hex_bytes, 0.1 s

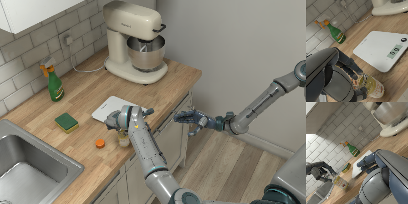R 120 856 833, -87 9 -48, -49 -8 87, 87, tips 15 -4 122, 21 99 121, 4 99 123, -12 99 119, -28 97 101. L -127 846 797, 1 99 13, 64 10 -76, 25, tips 15 -25 122, 24 -66 123, 6 -64 123, -8 -29 64, -17 -31 56. Camera 945, 0 66 75, 100 0 0

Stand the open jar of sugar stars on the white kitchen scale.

87E8047FF8008008000FE8008008008008008008008008008008008008008008008127F7781800800800E4E800800800800800800800800800800800800800800800
